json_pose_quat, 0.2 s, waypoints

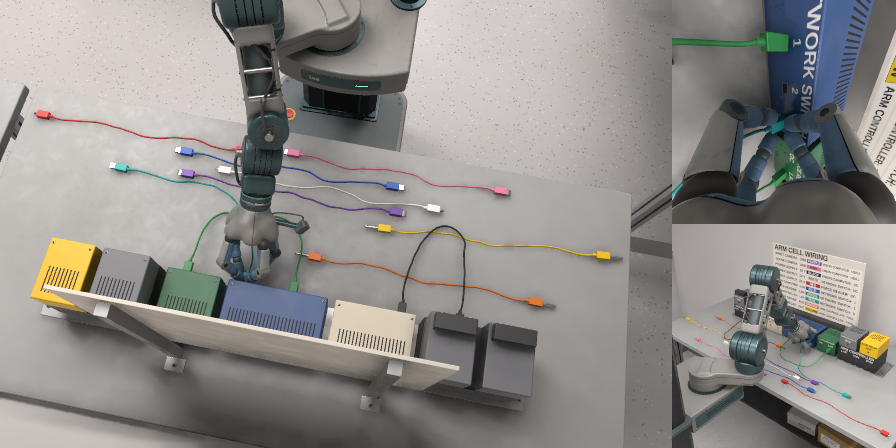R 647 -68 59, 70 -5 -72, 48 -72 51, 19, tips 0 -24 155, 14 0 151, 0 14 152, -25 0 156. Base. Camera 927 152 1248, -33 -5 -94, -17 98 1
{"arm": {"position": [0.647, -0.068, 0.059], "rotation": [0.162, 0.862, 0.339, 0.339], "gripper": 0.019, "thumb": [0.000, -0.024, 0.155], "index": [0.014, 0.000, 0.151], "middle": [0.000, 0.014, 0.152], "ring": [-0.025, 0.000, 0.156]}, "base": [0.000, 0.000, 0.000]}

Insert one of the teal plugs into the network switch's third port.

{"arm": {"position": [0.637, -0.070, 0.059], "rotation": [0.159, 0.860, 0.341, 0.344], "gripper": 0.020, "index": [0.014, 0.000, 0.152]}, "base": [0.000, 0.000, -0.001]}
